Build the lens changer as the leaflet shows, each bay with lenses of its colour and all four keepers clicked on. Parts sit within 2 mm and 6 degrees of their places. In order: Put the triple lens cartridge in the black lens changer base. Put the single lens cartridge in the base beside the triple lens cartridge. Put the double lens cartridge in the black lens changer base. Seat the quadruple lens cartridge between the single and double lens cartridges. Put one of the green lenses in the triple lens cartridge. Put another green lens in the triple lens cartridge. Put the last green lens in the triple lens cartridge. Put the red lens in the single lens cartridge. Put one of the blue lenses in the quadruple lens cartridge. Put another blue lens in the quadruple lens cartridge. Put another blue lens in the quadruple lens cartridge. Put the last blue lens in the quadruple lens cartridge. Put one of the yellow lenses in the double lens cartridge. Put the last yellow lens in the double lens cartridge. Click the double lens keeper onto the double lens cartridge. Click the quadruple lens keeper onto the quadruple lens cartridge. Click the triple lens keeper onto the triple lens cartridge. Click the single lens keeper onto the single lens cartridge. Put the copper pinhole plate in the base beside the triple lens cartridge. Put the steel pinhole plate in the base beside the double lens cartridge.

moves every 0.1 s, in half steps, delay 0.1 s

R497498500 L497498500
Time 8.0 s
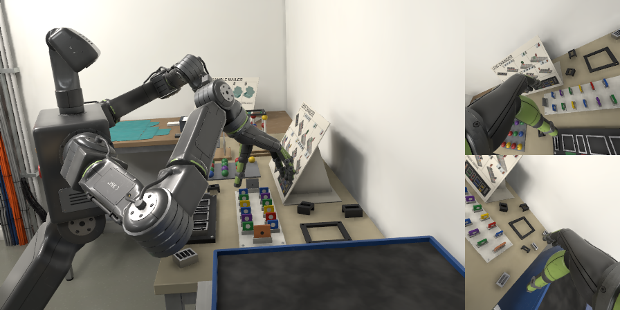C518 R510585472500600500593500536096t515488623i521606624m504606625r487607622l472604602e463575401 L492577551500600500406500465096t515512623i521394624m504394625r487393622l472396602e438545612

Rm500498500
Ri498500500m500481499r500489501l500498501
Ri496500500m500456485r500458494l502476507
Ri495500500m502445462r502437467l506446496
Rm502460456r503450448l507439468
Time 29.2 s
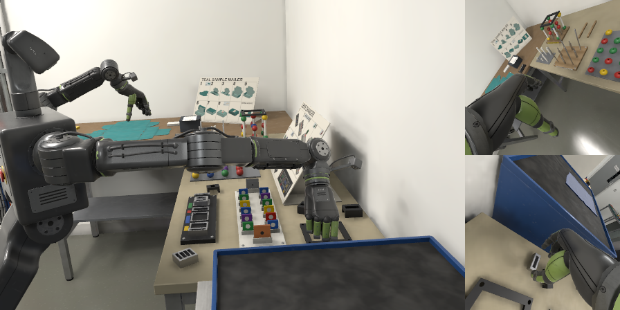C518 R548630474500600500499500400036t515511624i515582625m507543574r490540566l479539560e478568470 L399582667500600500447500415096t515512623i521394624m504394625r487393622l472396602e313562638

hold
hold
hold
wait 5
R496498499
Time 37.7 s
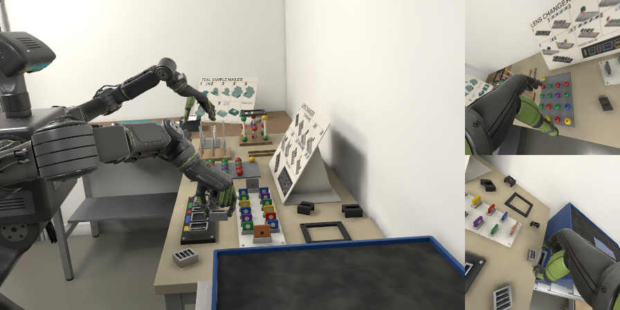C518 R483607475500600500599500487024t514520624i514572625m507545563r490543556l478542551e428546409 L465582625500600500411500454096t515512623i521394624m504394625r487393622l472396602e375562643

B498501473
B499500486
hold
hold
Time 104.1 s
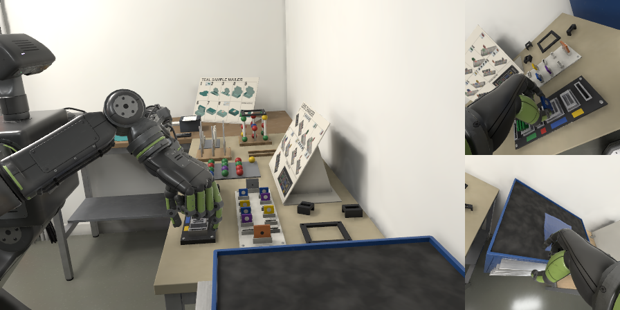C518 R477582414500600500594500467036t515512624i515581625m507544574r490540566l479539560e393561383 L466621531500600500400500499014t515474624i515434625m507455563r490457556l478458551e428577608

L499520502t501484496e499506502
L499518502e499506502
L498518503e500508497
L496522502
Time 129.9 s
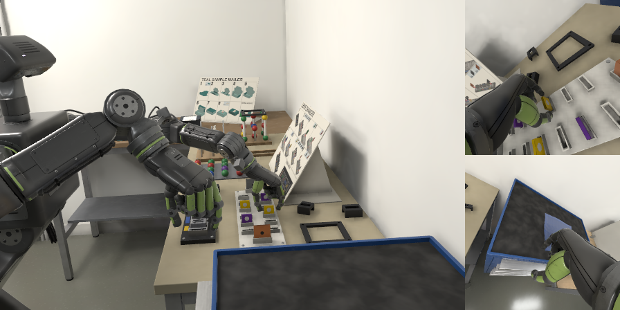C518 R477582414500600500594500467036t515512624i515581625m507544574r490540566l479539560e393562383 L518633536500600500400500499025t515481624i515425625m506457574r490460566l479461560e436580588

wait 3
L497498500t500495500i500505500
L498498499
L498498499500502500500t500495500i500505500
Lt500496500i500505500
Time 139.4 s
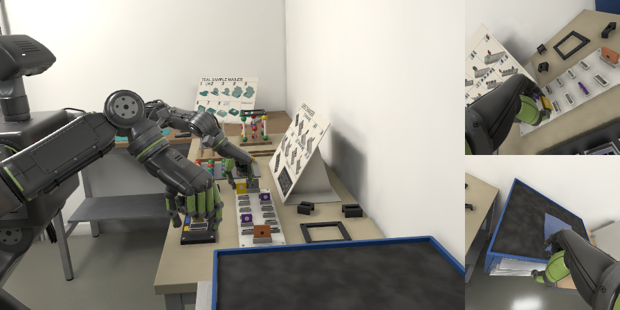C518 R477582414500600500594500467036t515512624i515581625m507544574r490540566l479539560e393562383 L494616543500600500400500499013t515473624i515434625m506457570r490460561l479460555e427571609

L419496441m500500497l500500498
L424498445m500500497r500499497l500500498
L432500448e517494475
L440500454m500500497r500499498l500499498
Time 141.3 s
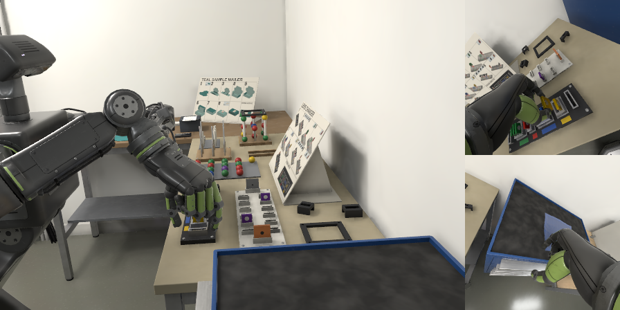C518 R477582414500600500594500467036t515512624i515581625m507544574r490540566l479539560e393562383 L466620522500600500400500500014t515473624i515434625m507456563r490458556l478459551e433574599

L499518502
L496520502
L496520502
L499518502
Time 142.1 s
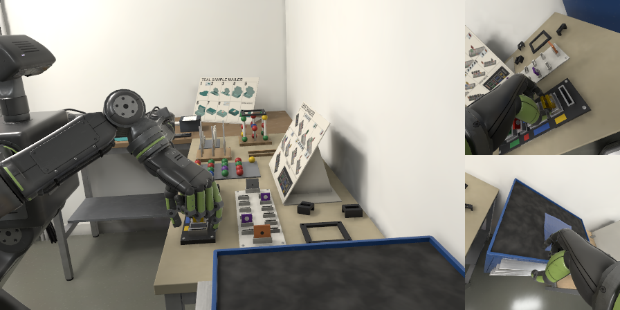C518 R477582414500600500594500467036t515512624i515581625m507544574r490540566l479539560e393562383 L466630521500600500400500500014t515473624i515434625m507456563r490458556l478459551e432578599

L496502502
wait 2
Lt501491498i501508498
L498504503t500501500i500501500
Lt500502500i500498500
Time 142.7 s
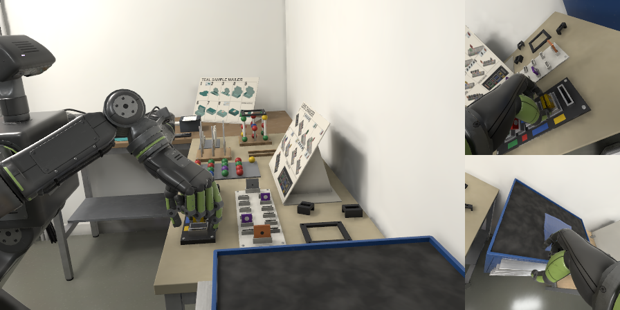C518 R477582414500600500594500467036t515512624i515581625m507544574r490540566l479539560e393562383 L466630521501600500400501499014t515474624i515434625m507456563r490458556l478459551e432578599

Lt500504500i500496500
Lt500510500i500489500m500501503r500501502l500501502
L499498502t500516500i500482500m500500506r500501506l501502503
L499478502t500516500i501484500m500501508r500500505l500501505
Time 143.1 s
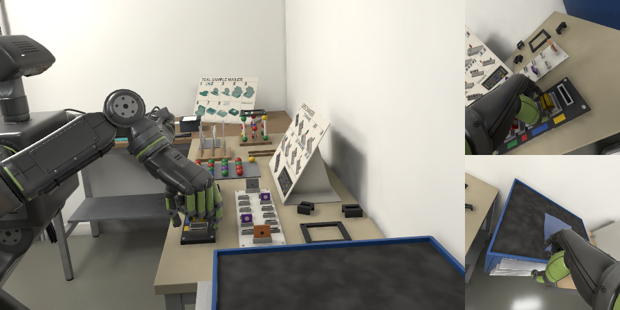C518 R477582414500600500594500467036t515512624i515581625m507544574r490540566l479539560e393562383 L466630522500600500400500499021t515478624i515428625m507456564r490458556l478459552e432578599

L498456506t500506500i500494500m500500506r500500503
L500446530500498500500i500501500m500500505r500500502l500500502
L504446558500494500500t500497500i500503500r500500502l501500502
L507466580500494500500i500502500r500500502
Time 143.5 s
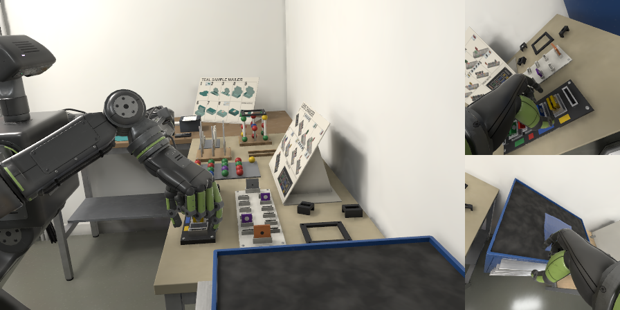C518 R477582414500600500594500467036t515512624i515581625m507544574r490540566l479539560e393562383 L466623524500600501400500499040t515491624i515415625m507457572r490459562l478460556e431575601

L507488593500494500500m500500501r500500502l500500502e452490576
L508496599498494499500r500500502l500500502e445490572
L509498600500494500500
L509500597499494502500r500501501
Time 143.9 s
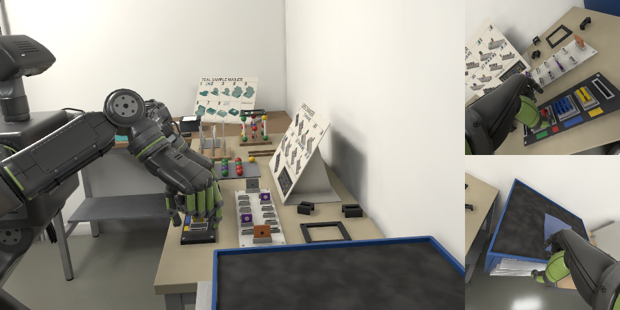C518 R477582414500600500594500467036t515512624i515581625m507544574r490540566l479539560e393562383 L468619544501600500400501494037t515489624i515417625m507457574r490459564l478461559e421572617

L509498600500494500500r500501501
L509498600500494500500
L508498599500494500500
L507498596500494500500e440492539
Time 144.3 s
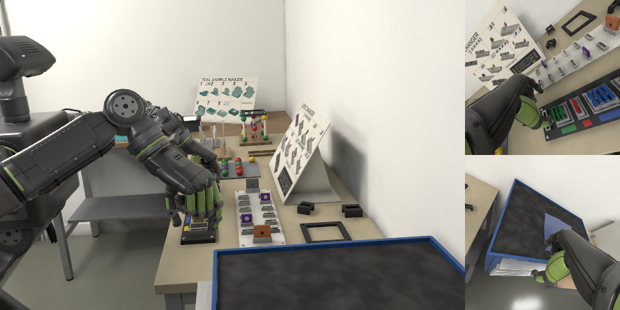C518 R477582414500600500594500467036t515512624i515581625m507544574r490540566l479539560e393562383 L471619568500600500401500489037t515489624i515417625m507457574r490460566l478461559e403573633

L509498597500494500500
L508500592501494498500
L506508578501494498500
L505524556500496500500
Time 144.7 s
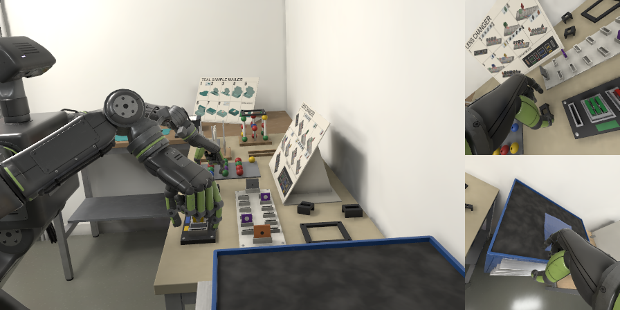C518 R477582414500600500594500467036t515512624i515581625m507544574r490540566l479539560e394563383 L473619587500600500401500485037t515489624i515417625m507457574r490460566l478461559e393572638

L502538537500496500500
L499540517
L499534504
L497524500
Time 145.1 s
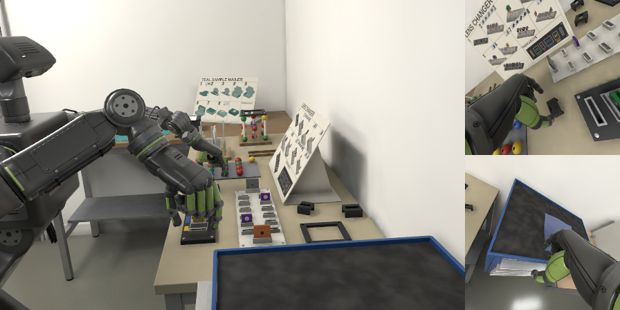C518 R477582415500600500594500467036t515512624i515581625m507544574r490540566l479539560e394563383 L474627595500600500402500482037t515489624i515417625m507457574r490460566l478461559e389575640

L497514500
hold
hold
hold
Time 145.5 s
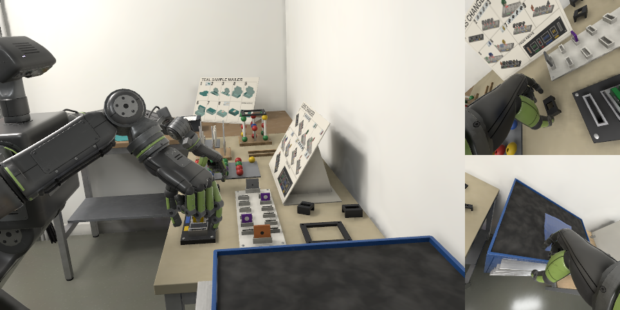C518 R477582415500600500594500467036t515512624i515581625m507544574r490540566l479539560e394563383 L474630596500600500402500482037t515489624i515417625m507457574r490460566l478461559e389575640

hold
hold
hold
hold
hold
hold
L498498499
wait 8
L497516500
L497532500
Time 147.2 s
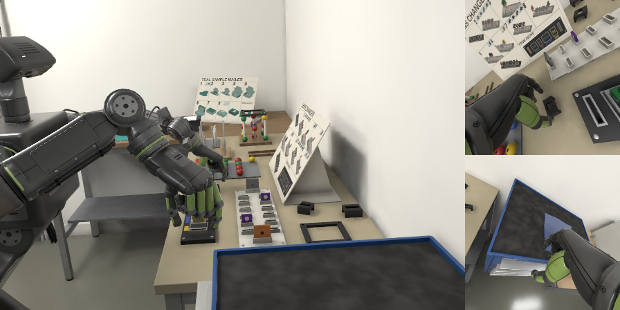C518 R477582414500600500594500467036t515512624i515581625m507544574r490540566l479539560e394563383 L474631595500600500402500482037t515489624i515417625m507457574r490460566l478461559e389576640

L497534500
L497526500
L496514499
hold
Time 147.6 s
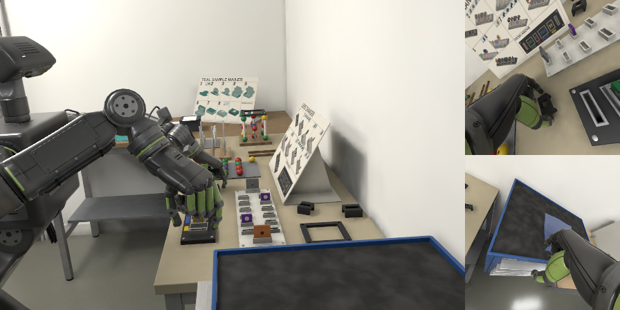C518 R477582415500600500594500467036t515512624i515581625m507544574r490540566l479539560e394563383 L474638595500600500402500482037t515489624i515417625m507457574r490460566l478461559e390577639

hold
hold
L499500502t500496500i500505500
hold
Lt500496500i500505500
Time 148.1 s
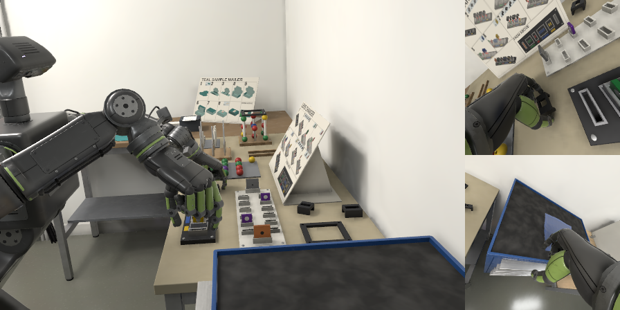C518 R477582414500600500594500467036t515512624i515581625m507544574r490540566l479539560e394563383 L474638595500600500402500482034t515487624i515420625m507457574r490460566l478461559e390577639

L499498502t500496500i500505500
Lt500496500i500505500
Lt500496500i500505500
Lt500496500i500501500
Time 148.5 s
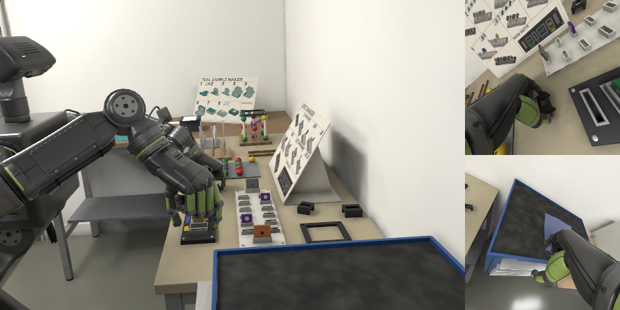C518 R477582414500600500594500467036t515512624i515581625m507544574r490540566l479539560e394563383 L474638596500600500402500482026t515483625i515426625m507457574r490460566l478461559e389577639

Lt500493499i500507499m500500499r500500499
Lt501485497i502515497m500500497r500500497l501500497
L498494499t502479495i503522494
L498476499m500500497r500500497e499486502
L498454499t501479495i502523494m500500497r500500497l501500498
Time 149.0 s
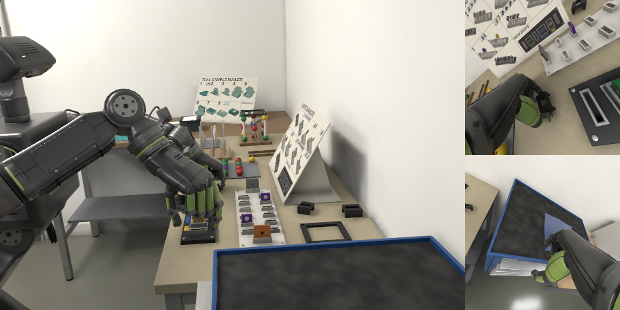C518 R477582415500600500594500467036t515512624i515581625m507544574r490540566l479539560e394563383 L474637595500600500402500482024t515480624i516427625m507457571r490460563l479461557e389577639

L498428499500502500500i502522494m500500497l501500498
L496412492500506500500m500500497r500500497l500500498
L495422461500506500500
L492450428500506500500t501478495m500500497r500499497l500500498
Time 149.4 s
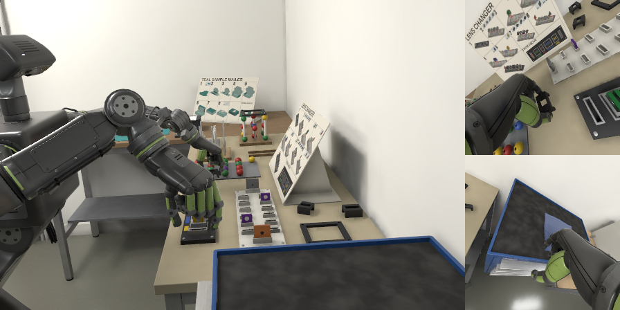C518 R477582415500600500594500467036t515512624i515581625m507544574r490540566l479539560e393562383 L474622594500600500401501485024t515481624i515428625m507456567r490460560l479460555e389573640

L492476408500506500500
L490492402500506500500m500500497r500499498l500499498e561494469
L488498397500506500500e566492463
L488498400500506500500
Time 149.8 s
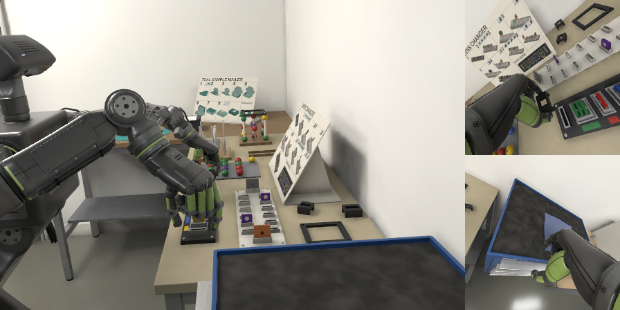C518 R477582414500600500594500467036t515512624i515581625m507544574r490540566l479539560e393562383 L472617570501600500401501490024t515481624i515428625m507456564r490459557l478460552e403571633

L488498400499506502500m500499499r500499499l500499499
L488498397499506502500
L489498399500506500500
L489498399500506500500r499498499e566494430
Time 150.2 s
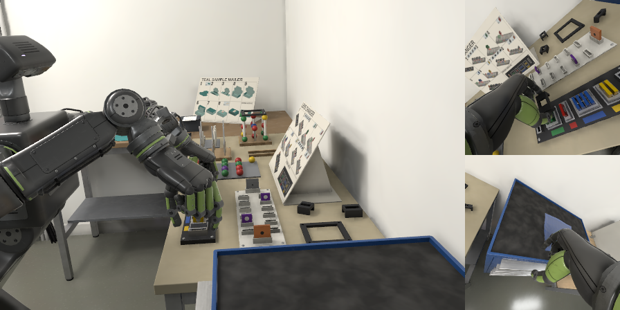C518 R477582414500600500594500467036t515512624i515581625m507544574r490540566l479539560e393562383 L469617548500600500400500494024t515481624i515428625m507455563r490458556l478459551e418572620

L489500406500504500500
L488498413500504500500
L490500427498504499500
L492502438498504499500
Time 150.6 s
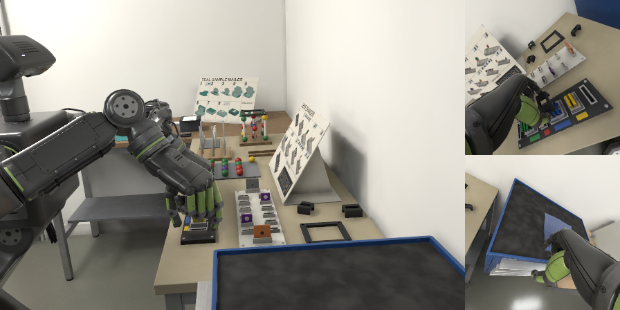C518 R477582414500600500594500467036t515512624i515581625m507544574r490540566l479539560e393562383 L467617528500600500400500498024t515481624i515428625m507455563r490457556l478459551e430571605

L494508455
L494516468500502500500
L497516485
L498512496
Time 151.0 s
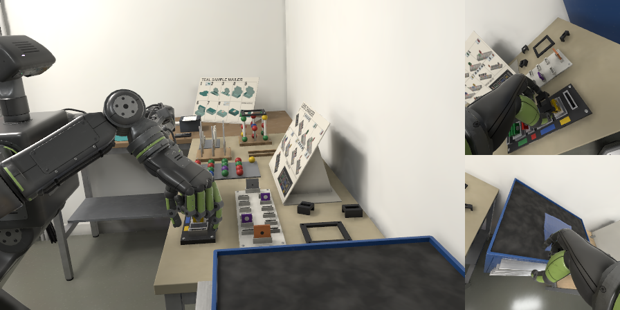C518 R477582414500600500594500467036t515512624i515581625m507544574r490540566l479539560e393562383 L466621520500600500400500499024t515481624i515428625m507455563r490457556l478459551e433574598

L497506500
hold
hold
hold
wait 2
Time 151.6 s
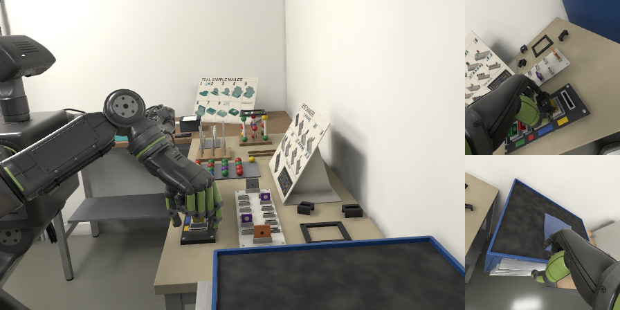C518 R477582414500600500594500467036t515512624i515581625m507544574r490540566l479539560e393562383 L466622520500600500400500499024t515481624i515428625m507455563r490457556l478459551e433574598

hold
hold
hold
L499498504
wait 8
L496506502
L494514501e500504500
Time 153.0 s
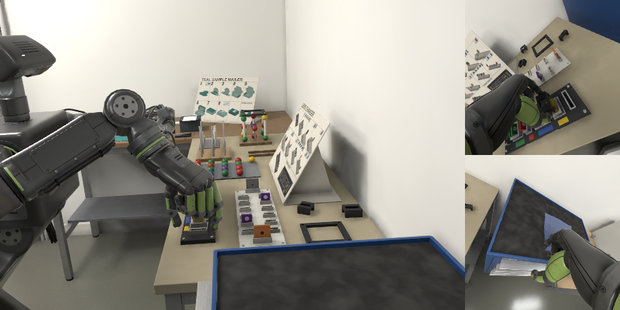C518 R477582414500600500594500467036t515512624i515581625m507544574r490540566l479539560e393562383 L466622520500600500400500499024t515481624i515428625m507455563r490457556l478459551e433574598

L496516502e500502500
L497516500
L498518503
L499516502
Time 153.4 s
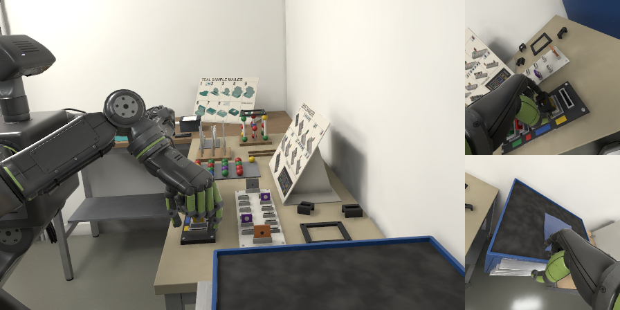C518 R477582414500600500594500467036t515512624i515581625m507544574r490540566l479539560e393562383 L466626520500600500400500499024t515481624i515428625m507455563r490457556l478459551e433576598

L499514502
L496512502
L498508503
hold
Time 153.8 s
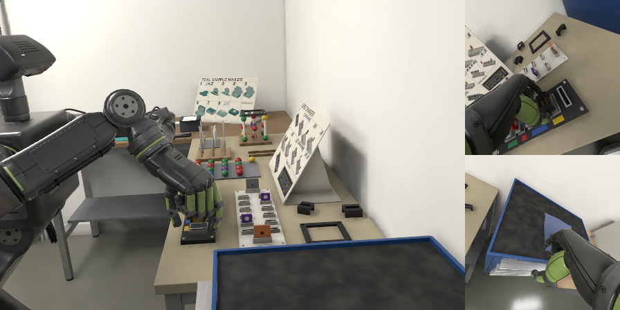C518 R477582414500600500594500467036t515512624i515581625m507544574r490540566l479539560e393562383 L466629520500600500400500499024t515481624i515428625m507455563r490457556l478459551e433578598

hold
hold
L499510502t501477494i504523494
L499518502t501476494i504524494
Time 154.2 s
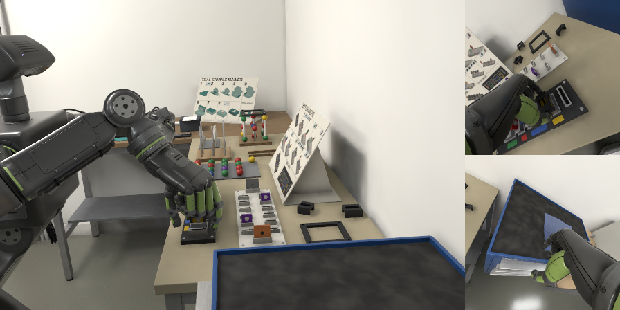C518 R477582414500600500594500467036t515512624i515581625m507544574r490540566l479539560e393562383 L466629520500600500400500499024t514481624i515428625m507455563r490457556l478459551e433578598

L498522503t501475494
L496526502t502475494
Lt503475494i502524493
L498522503
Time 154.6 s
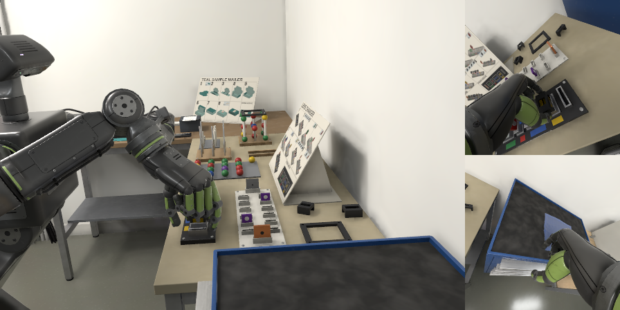C518 R477582414500600500594500467036t515512624i515581625m507544574r490540566l479539560e394562383 L466630520501600500400501499024t513480624i516428625m507455563r490457556l478459551e433579598

L498512503
L496502505
L496496505
L495490504
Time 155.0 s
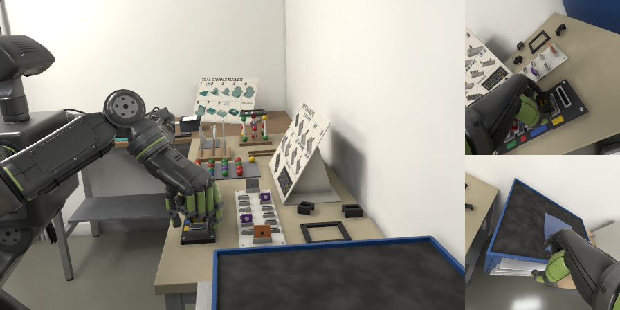C518 R477583414500600500594500467036t515512624i515581625m507544574r490540566l479539560e393562383 L466629520500600500400500499024t514481624i515428625m507455563r490457556l478459551e433578598

L496490502
hold
hold
hold
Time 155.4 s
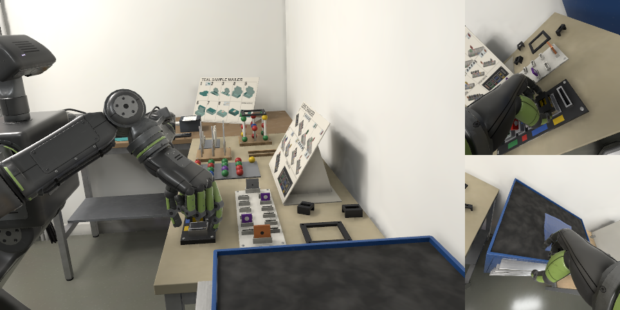C518 R477582414500600500594500467036t515512624i515581625m507544574r490540566l479539560e393562383 L466629520500600500400500499024t514481624i515428625m507455563r490457556l478459551e433578598

hold
L498500503
L498502503
hold
hold
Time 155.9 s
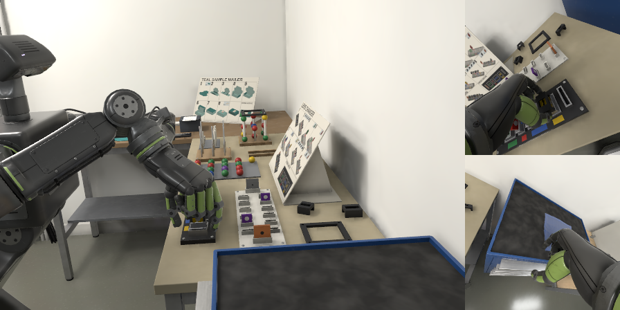C518 R477582414500600500594500467036t515512624i515581625m507544574r490540566l479539560e393562383 L466629520500600500400500499024t514481624i515428625m507455563r490457556l478459551e433578598

hold
L499500502t501487498i501512498
Lt499500500i500501500
L496500502t500502500i500498500
L498500503t500504500i500496500
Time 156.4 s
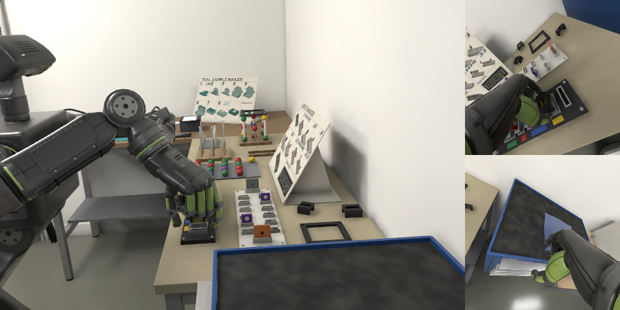C518 R477582414500600500594500467036t515512624i515581625m507544574r490540566l479539560e393562383 L466629520500600500400500499026t513482624i515427625m507455563r490457556l478459551e433578598

Lt501507500i500493500m500501503r500501502l500500502
Lt501506500i500493500m500500506r501504503l500501504
Lt501503500i500496500m500501507r500501505l500501503
L497494500t501500500m500500506r500501503l501502505
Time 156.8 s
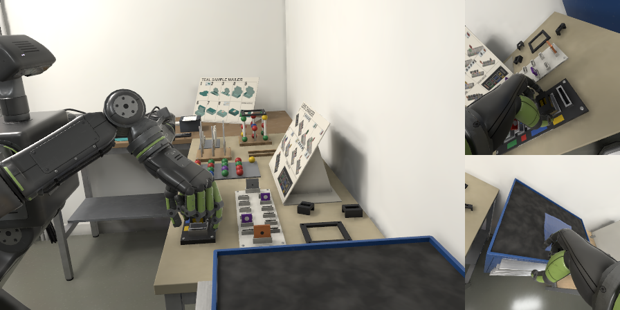C518 R477582414500600500594500467036t515512624i515581625m507544574r490540566l479539560e393562383 L466630520500600500400500499035t514488624i515420625m507456566r490459558l478459553e433578598

L497480500m500500505r500499505l501500503
L499464502l501500502e503474500
L499446502r500499503l500500502
L497434500m500500501r500500502l500501502
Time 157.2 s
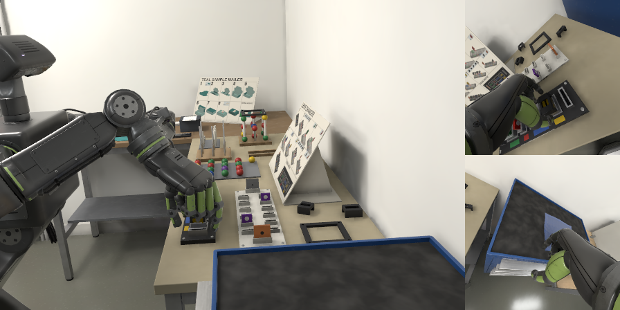C518 R477582414500600500594500467036t515512624i515581625m507544574r490540566l479539560e393562383 L466624520500600500400500499036t515488624i515419625m507456573r490459564l479460557e433574598

L497438500
L498454503r500501501
L499474502r500501501
hold
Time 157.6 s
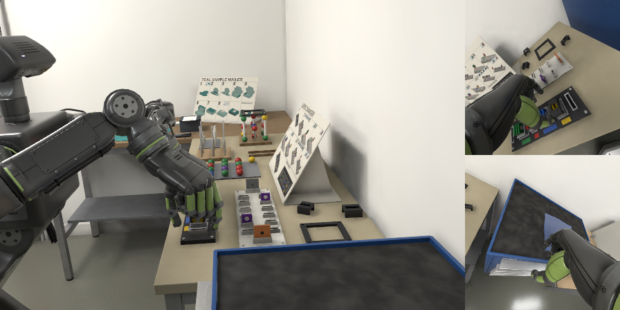C518 R477582414500600500594500467036t515512624i515581625m507544574r490540566l479539560e393562383 L466613520500600500400500499036t515488624i515419625m507456574r490459565l478461559e433569598

hold
hold
B501502497
B503507488
